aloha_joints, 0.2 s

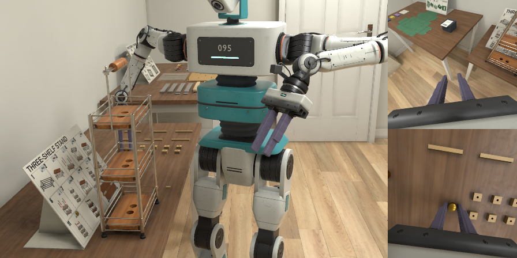R joints 82 133 -146 89 -76 29 -75, -81 -609 16, 0 0 -100, -34 94 0, 32. L joints 117 77 -120 133 69 -49 37, 472 233 322, 57 -29 -77, -46 -89 0, 32. Torso joints 397. Base. Camera 1500 557 729, -85 -43 -31, -44 90 -4
[2.041, 1.340, -2.089, 2.313, 1.212, -0.854, 0.639, 0.25, 1.426, 2.316, -2.543, 1.552, -1.319, 0.505, -1.317, 0.25, 0.397, 0.000, 0.000, 0.000]

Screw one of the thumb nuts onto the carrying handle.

[2.040, 1.340, -2.089, 2.313, 1.211, -0.853, 0.640, 0.25, 1.426, 2.316, -2.543, 1.552, -1.319, 0.505, -1.318, 0.00, 0.398, 0.000, 0.000, 0.000]
